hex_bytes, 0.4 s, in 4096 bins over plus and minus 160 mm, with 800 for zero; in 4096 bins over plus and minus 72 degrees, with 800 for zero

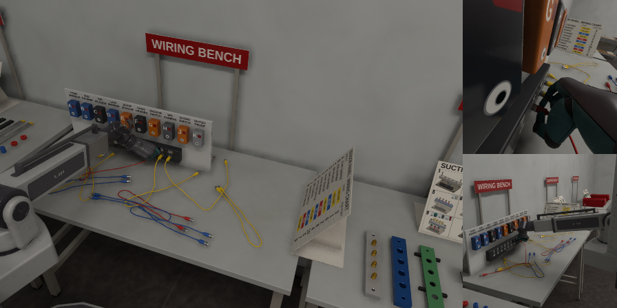R -313 990 1336, 14 89 44, 95 0 -30, 0, tips 14 37 104, 19 58 103, 7 32 70, -8 28 64, -17 31 57. Base. Camera 1047, 4 58 81, 100 -6 0

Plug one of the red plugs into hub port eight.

77E7F17D5800800800FFF7F77D08297EF82D81E8008008008008008008008008008057FF800
